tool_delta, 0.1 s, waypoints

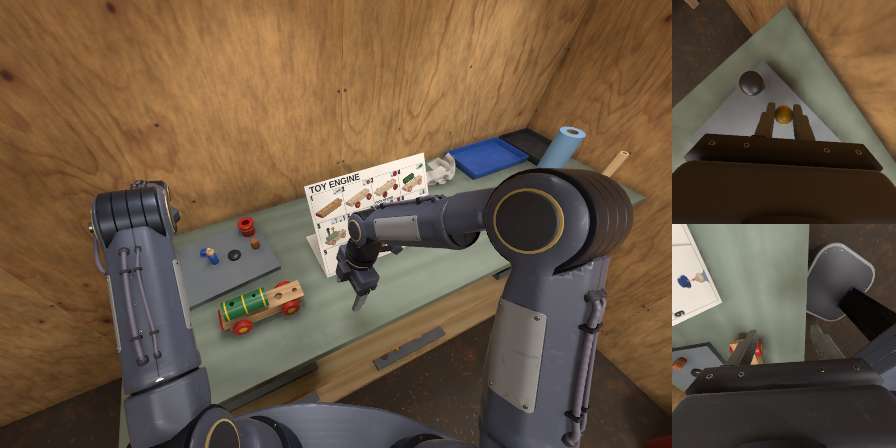R 33 620 361, -16 99 -7, 42 0 -91, 76. L -529 663 558, -32 94 11, 32 0 95, 24. Base. Camera 770, 0 72 69, 100 0 0

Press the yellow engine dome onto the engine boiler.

R500499501500500500500 L501500496501500499476 B500500500
